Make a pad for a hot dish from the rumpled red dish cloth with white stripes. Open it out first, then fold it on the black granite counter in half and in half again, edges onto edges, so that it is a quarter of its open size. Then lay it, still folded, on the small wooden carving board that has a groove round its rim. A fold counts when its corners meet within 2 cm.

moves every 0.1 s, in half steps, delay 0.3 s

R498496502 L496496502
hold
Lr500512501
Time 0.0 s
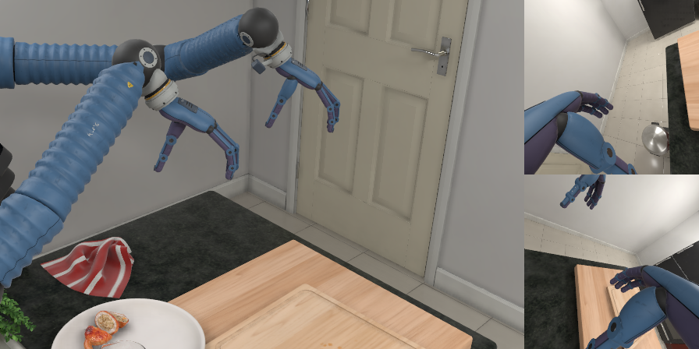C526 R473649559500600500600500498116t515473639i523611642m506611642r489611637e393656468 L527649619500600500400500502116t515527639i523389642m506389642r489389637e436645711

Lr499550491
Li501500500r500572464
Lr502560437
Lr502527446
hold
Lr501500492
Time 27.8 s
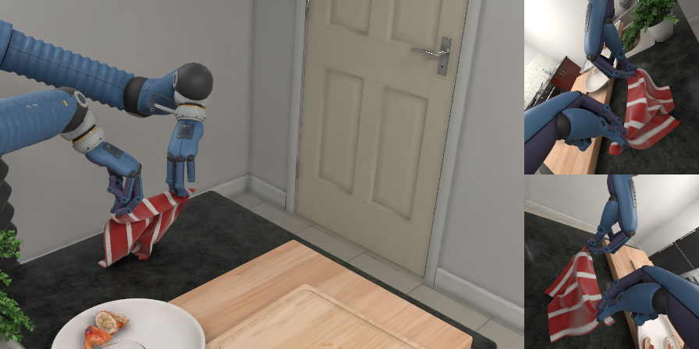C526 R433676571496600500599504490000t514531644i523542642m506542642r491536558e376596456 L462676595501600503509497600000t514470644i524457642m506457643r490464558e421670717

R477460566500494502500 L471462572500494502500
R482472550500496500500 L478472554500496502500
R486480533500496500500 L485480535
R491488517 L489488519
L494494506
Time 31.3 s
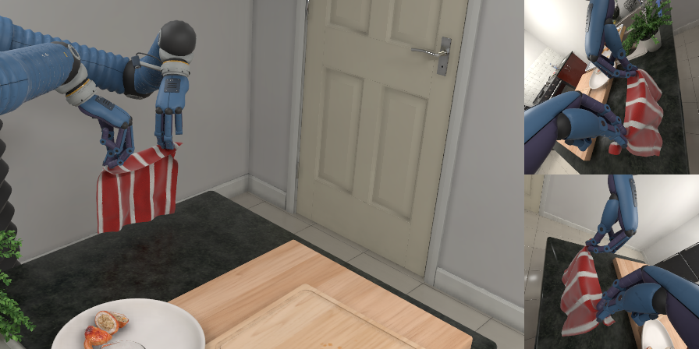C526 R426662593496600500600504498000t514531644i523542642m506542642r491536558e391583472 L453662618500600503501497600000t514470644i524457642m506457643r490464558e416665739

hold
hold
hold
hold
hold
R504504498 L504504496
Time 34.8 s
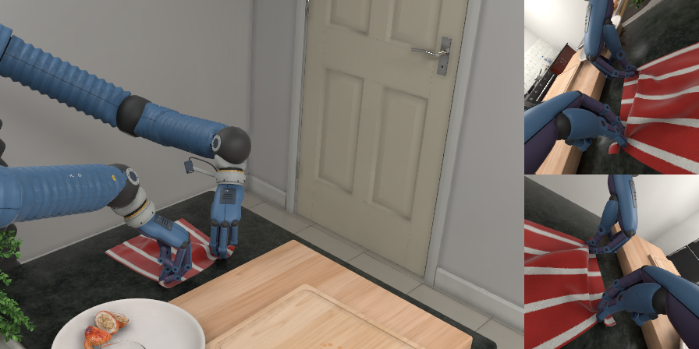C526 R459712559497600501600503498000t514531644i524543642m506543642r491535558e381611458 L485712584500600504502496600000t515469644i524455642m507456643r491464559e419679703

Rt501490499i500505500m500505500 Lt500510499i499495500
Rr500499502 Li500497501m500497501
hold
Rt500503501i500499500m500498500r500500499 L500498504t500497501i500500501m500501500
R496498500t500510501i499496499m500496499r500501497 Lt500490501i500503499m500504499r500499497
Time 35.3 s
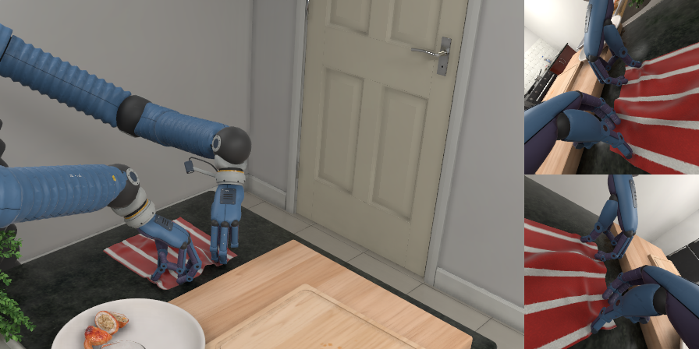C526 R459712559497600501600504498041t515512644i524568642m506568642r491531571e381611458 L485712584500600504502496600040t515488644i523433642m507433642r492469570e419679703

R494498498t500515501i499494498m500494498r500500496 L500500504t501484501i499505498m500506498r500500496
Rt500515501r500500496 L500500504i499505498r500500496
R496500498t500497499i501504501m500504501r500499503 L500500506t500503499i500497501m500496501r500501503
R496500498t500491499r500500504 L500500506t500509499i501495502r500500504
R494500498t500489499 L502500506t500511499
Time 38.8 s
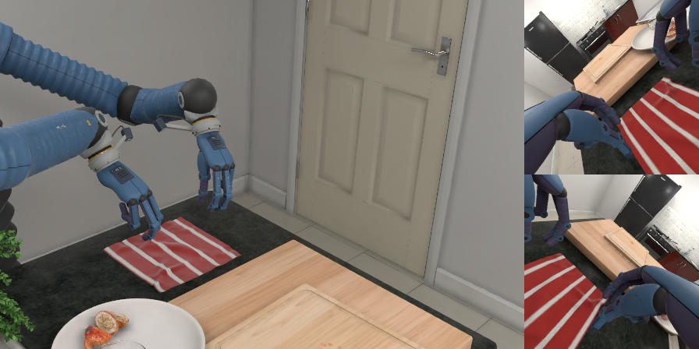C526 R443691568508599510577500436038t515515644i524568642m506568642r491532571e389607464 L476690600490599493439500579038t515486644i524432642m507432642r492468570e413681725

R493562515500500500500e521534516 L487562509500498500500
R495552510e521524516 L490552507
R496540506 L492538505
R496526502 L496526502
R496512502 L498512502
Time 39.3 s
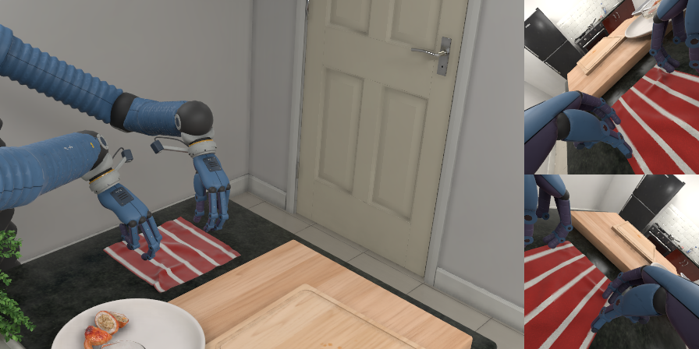C526 R442705571508599509577500436038t515515644i524568642m506568642r491532571e393614468 L474705602490599493439499579038t515486644i524432642m507432642r492468570e408687728

R498502502 L498504502
hold
hold
Rt500504500i500497500m500497500 Lt500496500i500503500m500503500
Rt500505500i500495500m500496500 Lt500495500i500505500m500505500
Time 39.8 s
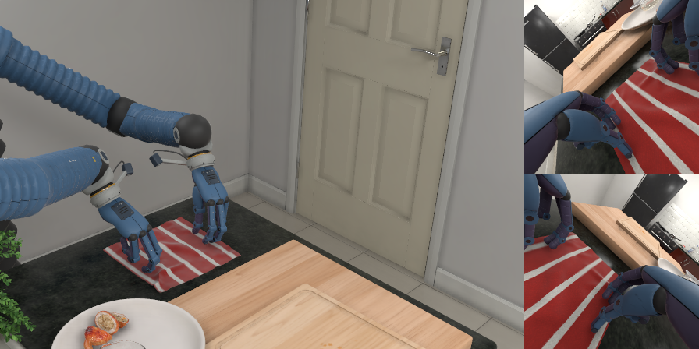C526 R442711572508599510577500436038t515515644i524568642m506568642r491532571e395617469 L473711603490599493438499579038t515485644i524432642m507432642r492468570e406690728

Rt500505500m500496500 Lt500495500i500505500
Rt500505500i500495500m500496500 Lt500495500i500505500m500505500
Rt500505500i500495500m500496500 Lt500495500i500505500m500505500
Rt500505500i500495500m500496500 Lt500495500i500505500m500505500
Rt500505500i500495500m500496500 Lt500495500i500505500m500505500
Rt500505500i500495500m500496500 Lt500495500i500505500m500505500
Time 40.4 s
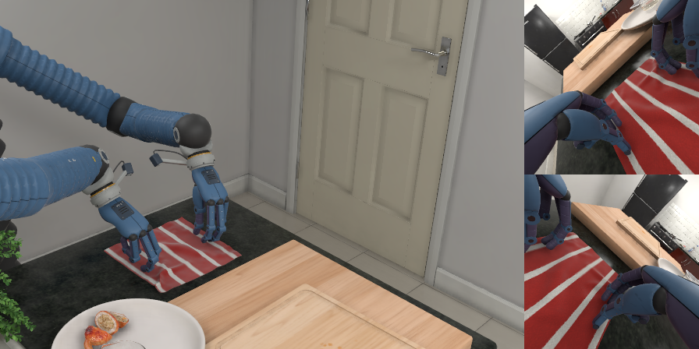C526 R442711572508599510577500436027t515520644i524562642m506563642r491532571e395617469 L473711603490599493438499579027t515480644i524438642m507438642r492468570e406690728

Rt500505500i500495500m500496500 Lt500495500i500505500m500505500
Rt500505499i500495500m500496500 Lt500495500i500505500m500505500
Rt500505499i500495500m500496500 Lt500495500i500505500m500505500
Rt500505499i500495500m500495500 Lt500495500i500505500m500505500
Rt500505499i500495500m500495500 Lt500495500i500505500m500505500
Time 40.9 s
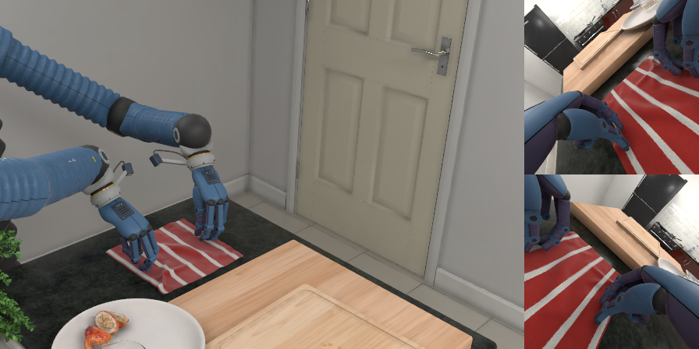C526 R442712572508599510577500436013t515527644i524554642m506556642r491532571e395617469 L473711603490599493438499579013t515475644i524446642m507446642r492468570e406690728

Rt499505499i500495500m500495500 Lt500495500i500505500m500505500
Rt499505499i500494500m500495500 Li500505500m500505500
Rt500505499m500495500 Lt500496500i500505500m500505500
Rt500505499i499495499m500495500
Rm500494500 Lt499496499
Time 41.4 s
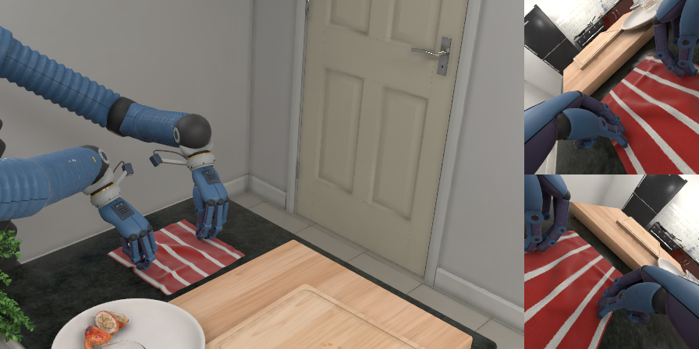C526 R442712572508599509577500436000t515536643i524547643m506549642r491532571e395617469 L473711603490599493438499579001t515470644i524454642m507454642r492468570e406690728

Rt500504500i498495498m500498499
Rt501510499i497493497m499496497r500500497 Lt499495499
Rt501516498i496491496m499494496r500500496 Lt500495499
Rt501517498
Rr500501496 Lt500496500i499503498m499503499
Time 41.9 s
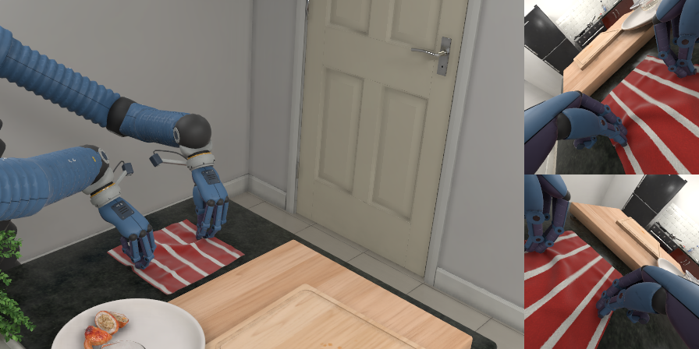C526 R442712572508599509577500436000t515537643i525543643m506545642r491532570e395617469 L473711603490599493438499579000t515468644i524458643m507458643r492468570e406690728

Rr500501496 Lt500491499i498506497m499506497r500500497
Lt500486499i497508496m499508496r500500496
Rr500501497 Lt500485499
Rr500501497 Lr500499496
Rr500501497 Lr500499496
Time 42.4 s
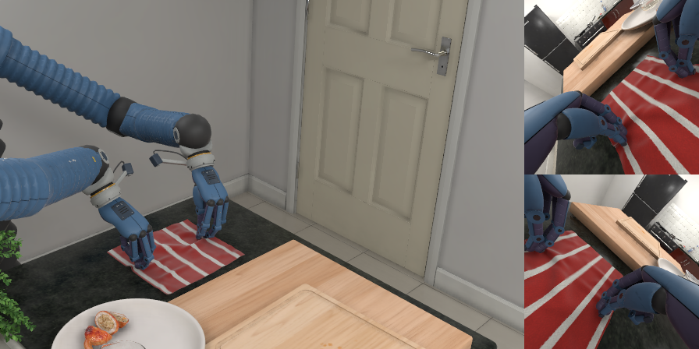C526 R442712572508599509577500436000t514539643i524543643m506545642r491533564e395617469 L473711603490599493438499579000t515467644i524459642m506458642r492468569e406690728

Rr500501497
Lr500499497
Rr500502498 Lr500499497
Lr500499497
Lr500499497
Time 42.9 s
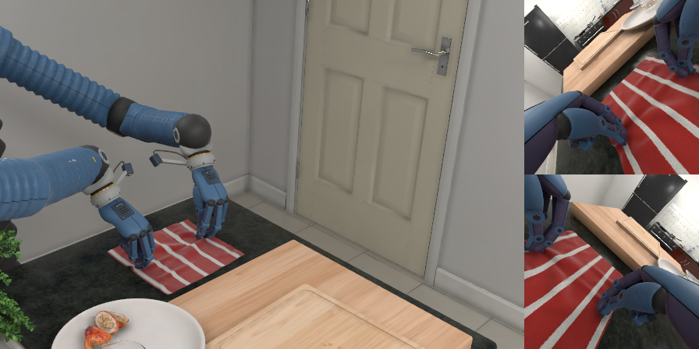C526 R442712572508599509577500436000t514539643i524543643m506545642r491534559e395617469 L473711603490599493438499579000t515467644i524459642m506458642r491467563e406690728

hold
Lr499498498
hold
hold
hold
hold
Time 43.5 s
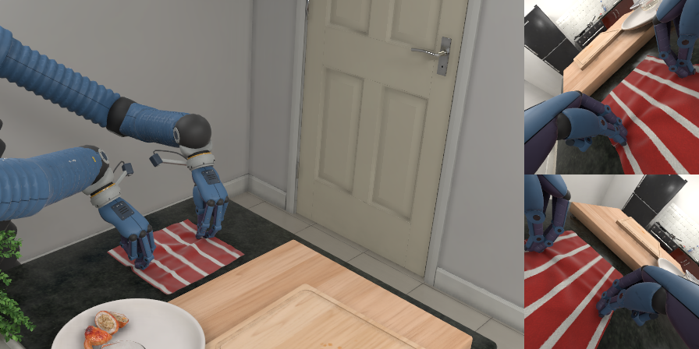C526 R442712572508599509577500436000t514539643i524543643m506545642r491536558e395617469 L473711603490599493438499579000t515467644i524459642m506458642r491464558e406690728

hold
R496492502 L496494504
R492484507 L492484507
R489466511 L489466511
R483446517m500493496e506476506 L483446517e504492504
R476426524e509464509 L476426524e510472521
R468410532t501501500i499501499m500499500r500499501e511458515 L468410530
R467408535r500497505e511460515 L469406534
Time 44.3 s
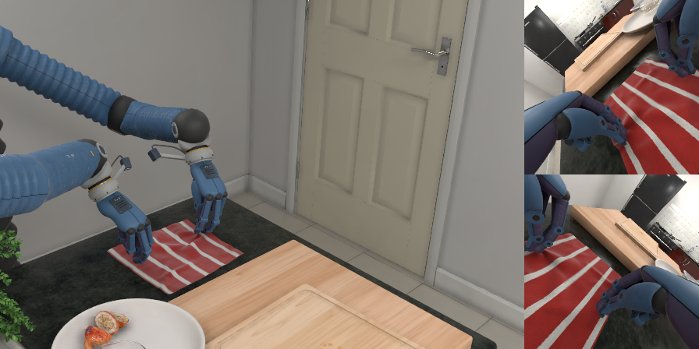C526 R440707573508599509577500436000t514539643i524543643m506545642r491536558e395616469 L472707604490599493438499579000t515466644i524459642m506458643r490464557e406689729

R468420532t501504499i499499498m499498498r500497507e511464513 L470420532
R474438524t501508499i499497498m500496498r500499503e509472513 L474438526
R481454517t500504500i499498499m500498499r500500501 L483454519
R487474513t500502500i499499499r500500501 L489472511
R494488506500500502500m500498499r500499504
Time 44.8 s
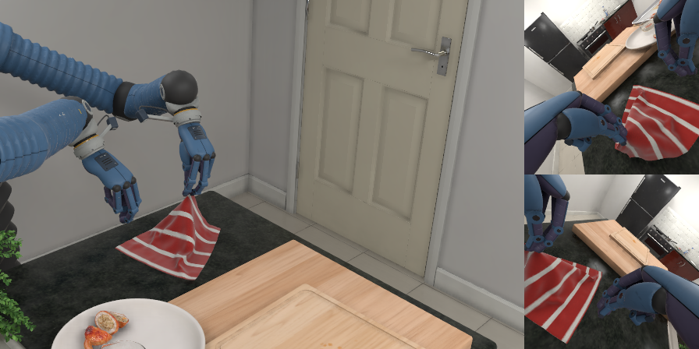C526 R433686581508599510577500436000t515538643i524545643m506546642r491533563e397606472 L465686612491599493438500579000t515466644i524459642m506458643r490464557e408681736

Rt500504500i499498499
Rt501503499m499498499
Rm499498499r500500499
Rr500500499
Rt501501499i500498499m500499499r500500501
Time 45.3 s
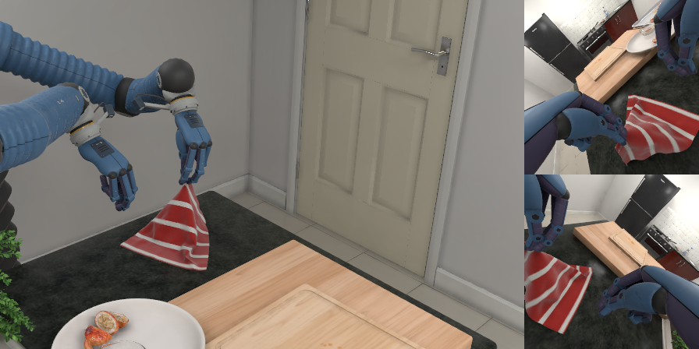C526 R431682582507599510577501436000t515538643i524546643m506546643r491532567e398602474 L463682613490599493438499579000t515466644i524459642m506458643r490464557e409679738

hold
Rt500500499r500500502
Ri499498499
Rt500499500r500499501
Rr500499501
hold
Rt500501499m500498499
Rt500502499r500501499
hold
Rt500500499
hold
Rt500499500r500500501
Rm500498500
hold
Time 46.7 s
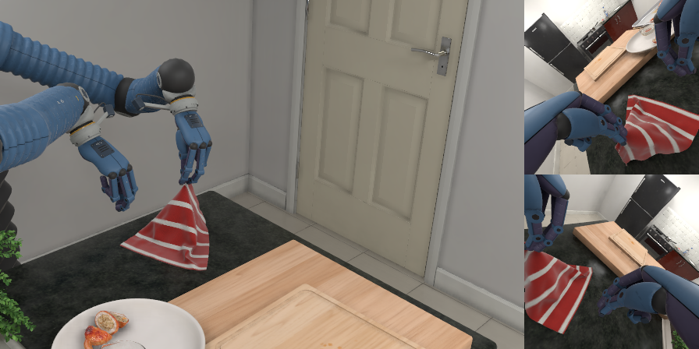C526 R431682582507599510577501436000t515539643i524547643m506547643r491532568e398602473 L463682613490599493438499579000t515466644i524459642m506458643r490464557e409679738

Rt500501499m500498499
Rr500500499
hold
Rt500500499
Rr500500501
Rm500499499
Rt500499499
hold
hold
Rm500498500
hold
Ri500498499
Rr500499500
Rt500498499
Rr500500501
Rr500500501
hold
hold
hold
hold
hold
hold
Ri499498500
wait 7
Rt500498500
hold
hold
Rt500500499i499498499m500498499
Rt500501499
R500500502t500496500i500502499m500503499
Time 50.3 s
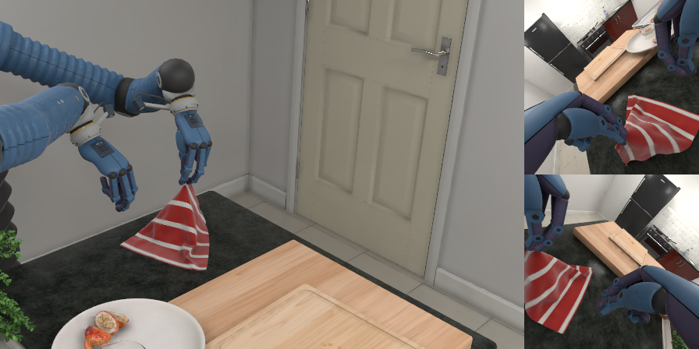C526 R431682582507599510577501436000t515538643i525547643m506546643r491531570e398602473 L463682613490599493438499579000t515466644i524459642m506458643r490464557e409679738

R502506500498498500500t500485501i500510500m501512500
R506516498498496500500t500477501i499514499m500519501
R512526497498496500500t500479500i499516499m500518500
R516530495498494502500i500513500
R518532495498494502500i500507500e500516496
R520534496498492502500t499497500e502510500
R522534500498490502500
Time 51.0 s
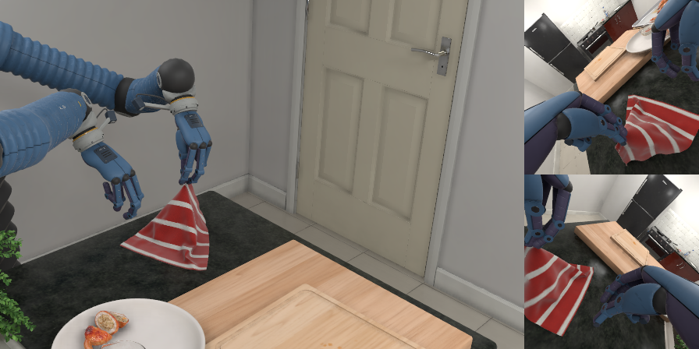C526 R433686582507599509578500437028t515520644i524561642m506565643r491531570e398604473 L463682613490599493438499579000t515466644i524459642m506458643r490464557e409679738

R530532504496488502500m500499500 L496496504
R539532507494484504500
R545532511494482504500
R547532510496482504500e515508517
R541530511496484504500
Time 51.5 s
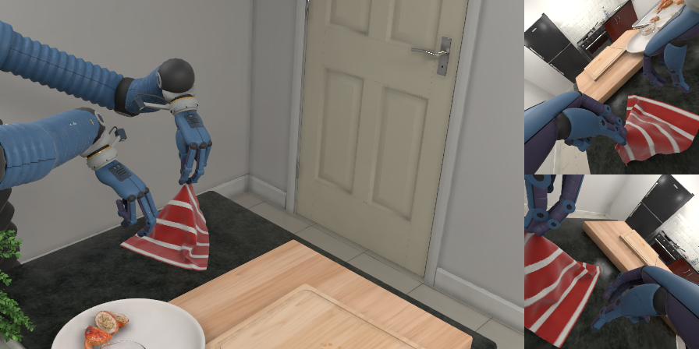C526 R439695581503600507583501444038t515515644i524568642m506568642r491531570e399608474 L463682613490599493438499579000t515466644i524459642m506458643r490464557e409679739

R535530511496486502500
R525528510496490500500
R517526509498494500500
R509522507500496500500
R504520504e507512508
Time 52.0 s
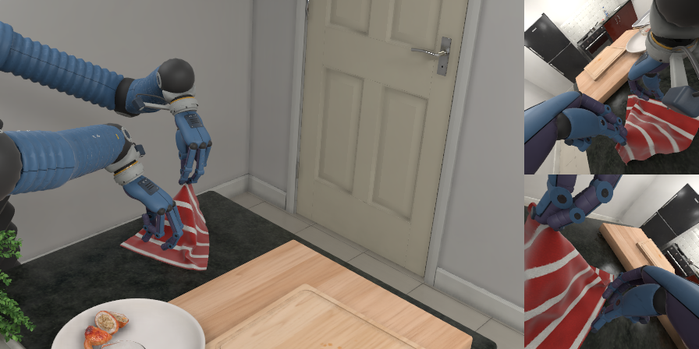C526 R451705583498600502590503457038t515515644i524568642m506568642r491531570e403610478 L463682614490599493438499579000t515466644i524459642m506458643r490464557e409679739

R500512502e507508510
R498506502500500500500e504506506
R498500502
hold
hold
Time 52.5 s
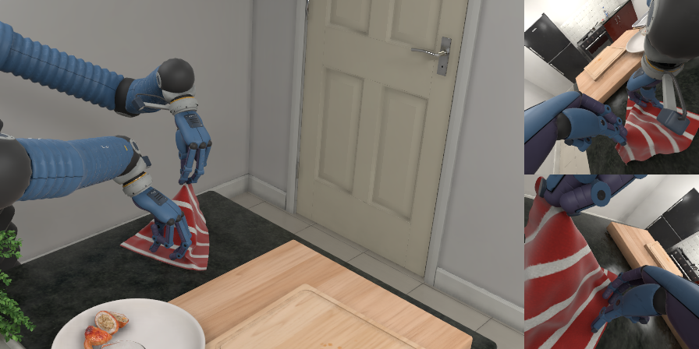C526 R454712584497600501592503461038t515515644i524568642m506568642r491531570e405613480 L463682614490599493438499579000t515466644i524459642m506458643r490464557e409679739

R498500500
Rm501501500
hold
Rt501501500
Rt500502500i500498500m500498500
Rt500505500i500496500m500495500
Rt500505500i500496500
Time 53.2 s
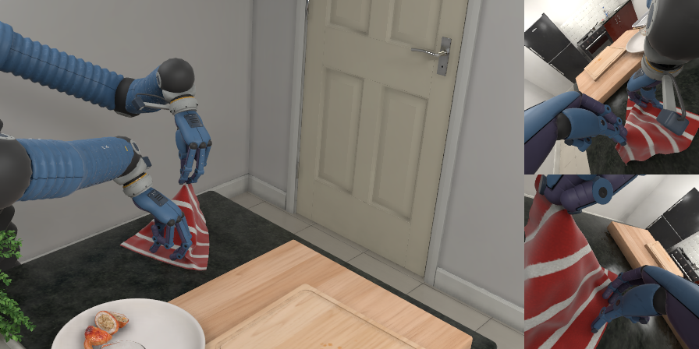C526 R454712584497600501592503461038t515514644i524568642m507568642r491531570e405613480 L463682614490599493438499579000t515466644i524459642m506458643r490464557e409679739

Rt500505500i500496500m500495500
Rt500505500i500496500m500495500
Rt500505500i500496500m500495500
Rt500505500i500495500m500495500
Rt500505500i500495500m500495500
Rt501505500i500495500m500495500
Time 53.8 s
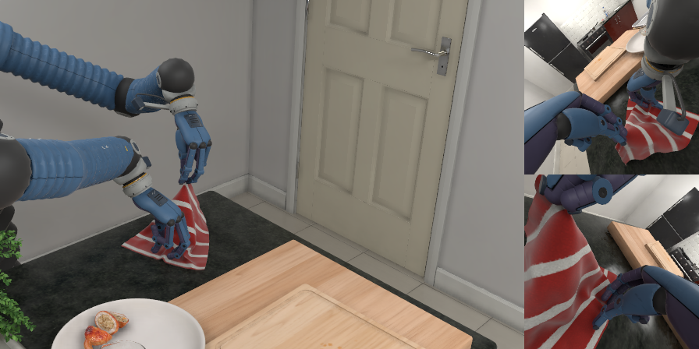C526 R454712584497600502592504461025t514520644i524561642m507560642r491531570e405613480 L463682614490599493438499579000t515466644i524459642m506458643r490464557e409679739

Rt501505500i500495500m500495500
Rt501505500i500495500m500495500
Rt500505500i500495500m500495500
Rt500505500i500495500m500495500
Rt500505500i500495500m500495500
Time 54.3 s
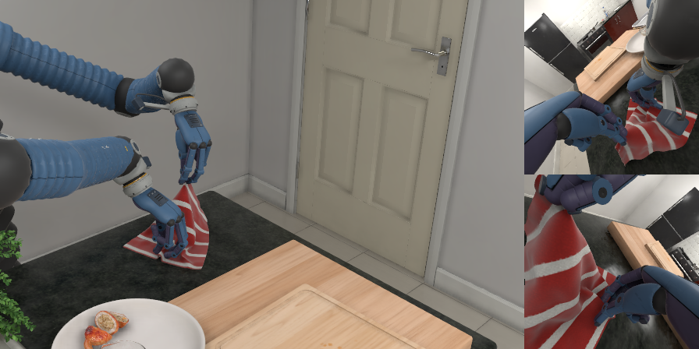C526 R454712584497600502592504461014t514525644i524554642m507553642r491531570e405613480 L463682614490599493438499579000t515466644i524459642m506458643r490464557e409679739

Rt500505500i500495500m500495500
Rt501505500i500495500m500494500
Rt501505500i500495500
Rt501501500i499499500m499498499
Rt501507500i498497498m499496497r500500499
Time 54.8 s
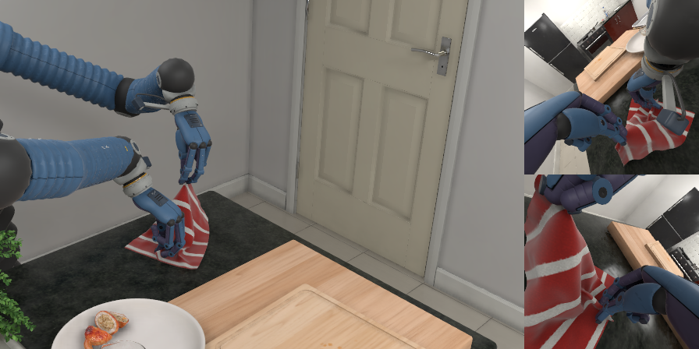C526 R454712584497600502592504461002t514529644i524546642m507545642r491531570e405613480 L463682614490599493438499579000t515466644i524459642m506458643r490464557e409679739

Rt501513499i498495497m499493496r500500496
Rt501517499i498494497m499492496
Rr500500496
Rr500501496
hold
Rr500501497
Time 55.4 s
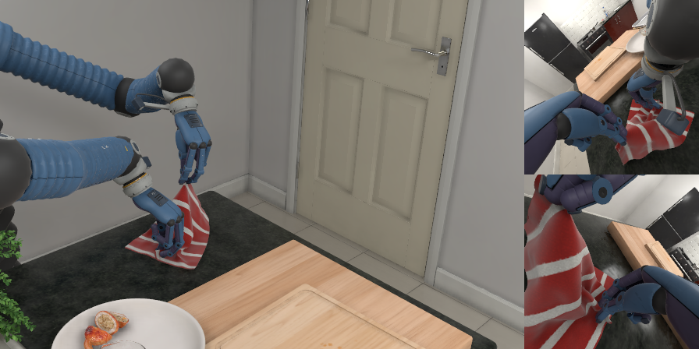C526 R454712584497600501592503461000t514529644i524543642m506543643r491532566e405613480 L463682614490599493438499579000t515466644i524459642m506458643r490464557e409679739

Rr500501497
Rr500501497
Rr500501497
Rr500501498
Rr500502498
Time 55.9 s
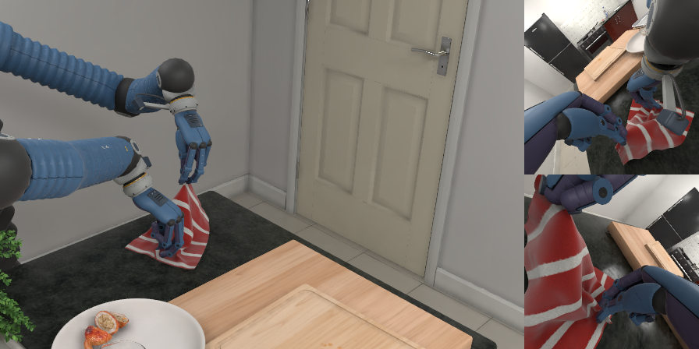C526 R454712584497600501592503461000t514529644i523543642m506543643r491533561e405613480 L463682614490599493438499579000t515466644i524459642m506458643r490464557e409679739

hold
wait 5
R496498500
R494492500
R490482501500504498500
R482468499502508498500
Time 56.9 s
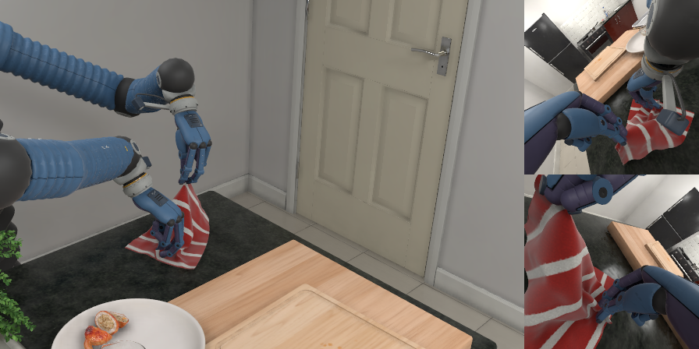C526 R453712584497600501592503461000t514529644i523543642m506543643r491536558e405613480 L463682614490599493438499579000t515466644i524459642m506458643r490464557e409679739

R472456500504512496500
R462448499504514496500e491482491
R454444497504516496500e489480487
R450444496506518494500e487482487
R445450494506520494500e487490487
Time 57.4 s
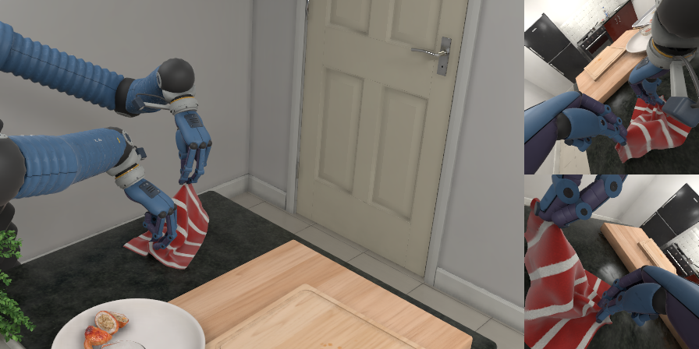C526 R449705583499600504589502455000t514529644i523543642m506543643r491536558e403612478 L463682614490599493438499579000t515466644i524459642m506458643r490464557e409679739

R448442496504518496500e489482489
R452442500504516498500
R460446501502512498500
R470452502502510498500t502515499
R478466504
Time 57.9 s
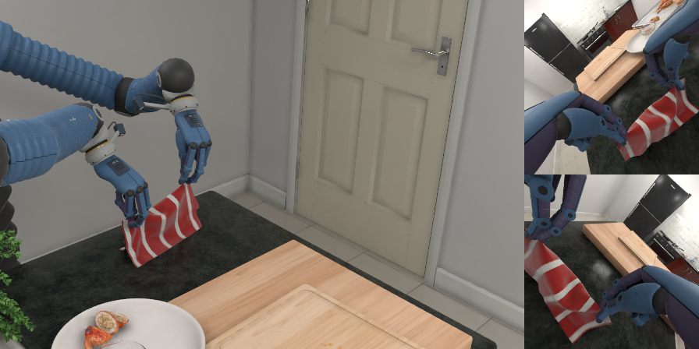C526 R437691582505600508581500441000t514530644i523543642m506543643r491536558e399607474 L463682614490599493438499579000t515466644i524459642m506458643r490464557e409679739

R486478503500504500500
hold
Li497506497
hold
R498496502
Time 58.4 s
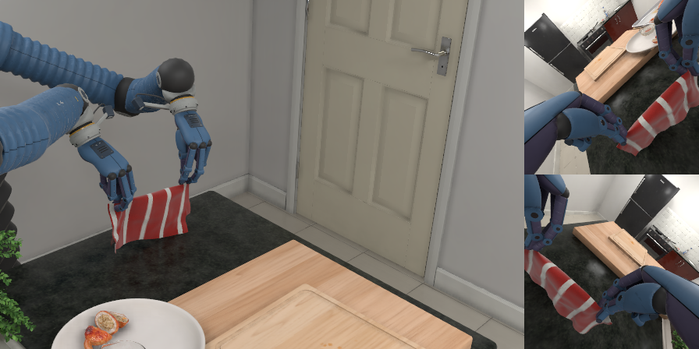C526 R431682582508599509576500435000t514530644i523543642m506543643r491536558e398603473 L463682614490599493438499579000t515466644i524459642m506458643r490464557e409679739

L498496502
hold
hold
hold
hold
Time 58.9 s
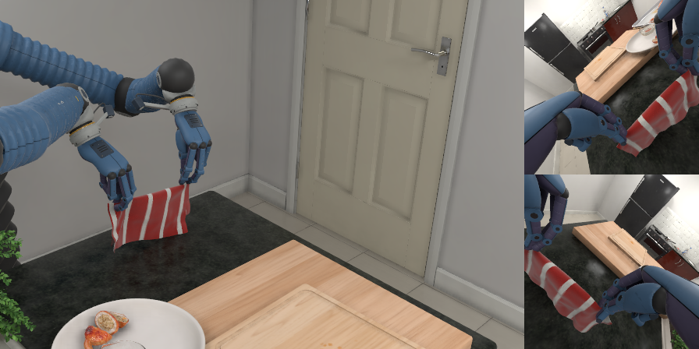C526 R431682582507599509576500435000t514530644i523543642m506543643r491536558e398603474 L463682614490599493438499579000t515466644i524459642m506458643r490464557e409679739

hold
hold
hold
hold
hold
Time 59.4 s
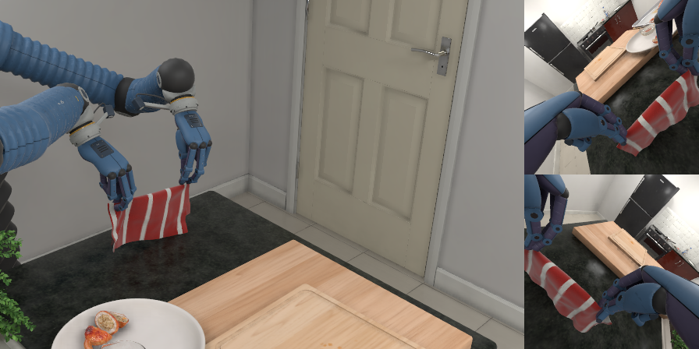C526 R431682582507599509576500435000t514530644i523543642m506543643r491536558e398603474 L463682614490599493438499579000t515466644i524459642m506458643r490464557e409679739

hold
hold
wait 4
R506492496 L506492494
R515486485e485492485 L515488485
R528480470e472488472 L528482470
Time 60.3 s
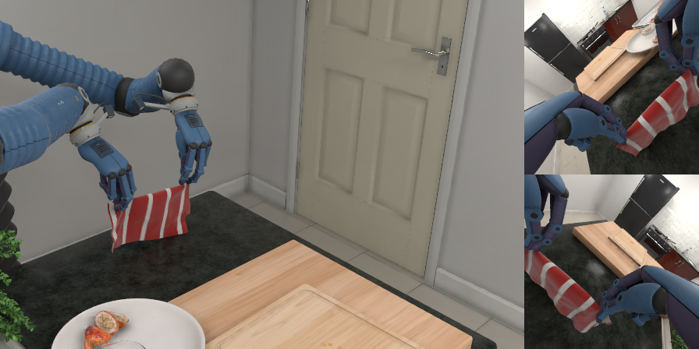C526 R431682582507599509576500435000t514530644i523543642m506543643r491536558e398603474 L463682614490599493438499579000t515466644i524459642m506458643r490464557e409679739

R541478457e463492465 L541480457
R554482444e457498459 L556480442500502498500
R563486435500498498500e453502457 L563486435
R561498437e457508461 L561498435498500498500
R554512446e468512470 L552512446
